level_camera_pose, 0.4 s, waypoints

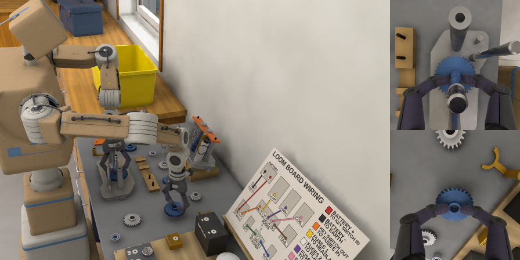R -10 962 1042, 0 100 0, 74 0 -68, 19, tips 0 -19 131, 0 17 131. L -259 950 1220, 12 95 -29, -89 -2 -45, 19, tips 0 19 130, 0 -17 131. Base. Camera 1865, 3 51 86, 100 -7 0
R498741511500600500574500432019t500500500i500500500 L435738555512595471411498455019t500500500i500500500 B500500500

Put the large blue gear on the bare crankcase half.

R498740511500600500574500432005t500516490i500476484 L435740555513595471411498454005t500486491i500522485
